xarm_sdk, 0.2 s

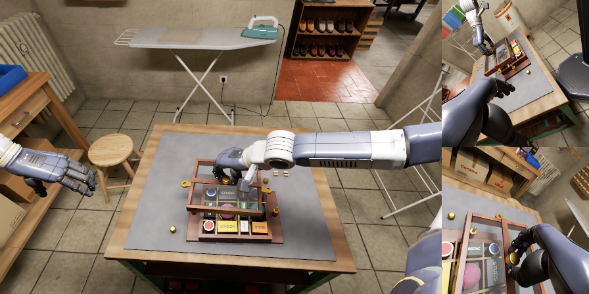R 473 -56 151, 4 4 -100, 63 77 5, 17, tips 15 32 124, 24 64 125, 5 64 124, -10 42 56, -22 41 51. L 430 364 211, 0 0 -100, 3 100 0, 96, tips 15 12 123, 21 -106 124, 4 -106 125, -13 -107 122, -28 -104 102. Base. Camera 113 -6 698, 67 -6 -74, -9 -100 0
right.set_servo_cartesian([473.2, -56.5, 151.4, 176.9, 0.4, 140.6])
right.set_gripper_position(153)
right.move_thumb(15.3, 31.7, 123.6)
right.move_index(24.3, 63.8, 125.0)
right.move_middle(5.3, 64.0, 123.9)
right.move_ring(-10.4, 42.1, 55.9)
right.move_little(-21.9, 41.2, 51.1)
left.set_servo_cartesian([429.7, 363.9, 211.5, -179.9, 0.1, 178.4])
left.set_gripper_position(850)
left.move_thumb(15.0, 12.0, 123.1)
left.move_index(21.1, -105.7, 124.2)
left.move_middle(4.0, -106.2, 125.3)
left.move_ring(-12.5, -106.9, 121.5)
left.move_little(-28.1, -104.4, 102.2)
base.move(0.0, 0.0, 0.0)

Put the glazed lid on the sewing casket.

right.set_servo_cartesian([434.6, -74.1, 148.9, 177.0, 0.2, 143.1])
right.set_gripper_position(25)
right.move_thumb(17.4, 49.7, 117.0)
right.move_index(22.4, 52.6, 122.0)
right.move_middle(5.4, 56.8, 120.9)
right.move_ring(-10.6, 42.3, 55.7)
right.move_little(-21.3, 40.8, 51.5)
left.set_servo_cartesian([429.5, 363.9, 211.3, -180.0, 0.1, 178.3])
